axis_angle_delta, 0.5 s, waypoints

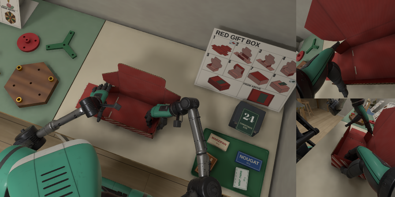R 467 -142 39, -37 3 -93, 2 100 2, 21, tips 16 30 123, 21 65 125, 4 68 125, -12 74 122, -27 67 109. L 475 91 54, -6 -12 -99, -95 -28 9, 96, tips -11 25 112, 28 -148 91, 5 -156 99, -17 -145 98, -39 -123 85. Base. Camera 91 -219 1226, 38 12 -92, 34 -94 2

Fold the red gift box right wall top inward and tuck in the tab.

right position: 0.0 -0.5 -0.4; rotation: -0.82 0.56 -0.11 0.2; gripper: 0.0; thumb: 0.1 2.1 -0.7; index: -0.1 -1.6 -0.5; middle: 0.0 -0.9 -0.3; ring: 0.0 -0.4 -0.1; little: 0.0 -0.1 0.0
left position: 0.1 0.0 0.0; thumb: -0.1 0.0 -0.1; index: 0.0 -0.2 -0.3; middle: 0.0 0.0 0.0; ring: 0.0 0.0 0.0; little: 0.0 0.0 0.0
